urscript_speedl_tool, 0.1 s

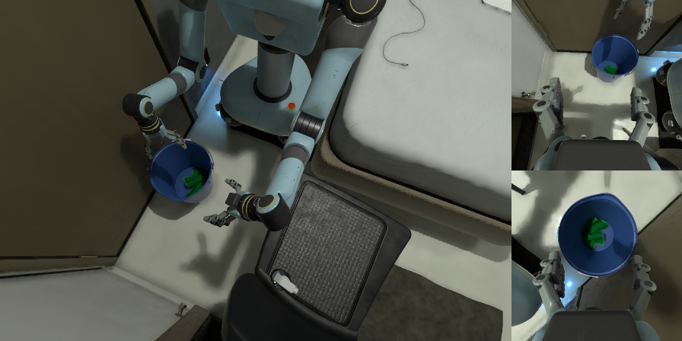R -327 837 370, 9 97 -21, -91 -1 -41, 104. L -105 706 152, -66 70 27, 37 0 93, 104. Camera 1263, 1 94 33, 100 -1 0

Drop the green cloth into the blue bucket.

speedl(in_tool([0.003, 0.001, -0.008, 0.00, 0.00, 0.00]), a=5) # right
rq_move(0) # right
speedl(in_tool([0.000, 0.000, 0.000, 0.00, 0.00, 0.00]), a=5) # left
rq_move(1) # left
